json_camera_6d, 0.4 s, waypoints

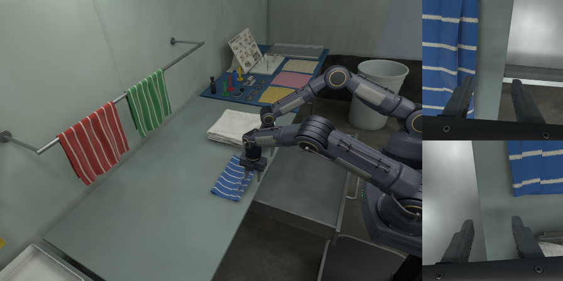R 281 60 1304, 11 79 61, -87 -22 44, 46. L 193 168 1182, 10 78 61, 87 23 -43, 46. Base. Camera 1772, -11 -78 -61
{"right": {"position": [0.281, 0.060, 1.304], "rotation": [-0.481, 0.576, -0.661, -0.870, -0.221, 0.441], "gripper": 0.046}, "left": {"position": [0.193, 0.168, 1.182], "rotation": [0.478, -0.579, 0.661, 0.873, 0.226, -0.433], "gripper": 0.046}, "base": [0.000, 0.000, 0.000]}

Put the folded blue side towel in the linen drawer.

{"right": {"position": [0.279, 0.061, 1.304], "rotation": [-0.481, 0.576, -0.660, -0.870, -0.222, 0.441], "gripper": 0.046}, "left": {"position": [0.191, 0.168, 1.182], "rotation": [0.478, -0.579, 0.660, 0.873, 0.227, -0.432], "gripper": 0.046}, "base": [0.098, 0.042, 0.000]}
